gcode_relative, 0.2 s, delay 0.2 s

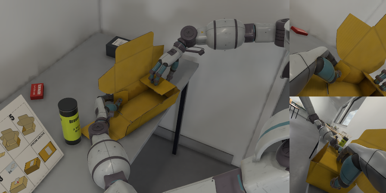R 655 -350 906, 13 35 -93, 32 87 37, 73, tips 22 11 153, 30 103 155, 6 106 154. L 792 -175 851, -21 -94 -26, -96 25 -13, 1, tips 25 -52 150, 27 -73 153, 5 -75 156. Base. Camera 205 752 1810, 33 -69 -65, -88 -47 4

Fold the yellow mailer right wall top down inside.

T1 G91 G1 X-1.1 Y-1.6 Z-7.2 A-3.9 B1.3 C0.5 S32.4
T1 M100 (thumb) 0.1 1.8 -1.5
T1 M100 (index) 0.0 0.3 -1.0
T1 M100 (middle) 0.8 -2.4 -0.7
T2 G91 G1 X0.0 Y0.0 Z0.0 A0.0 B0.0 C0.0 S0.4
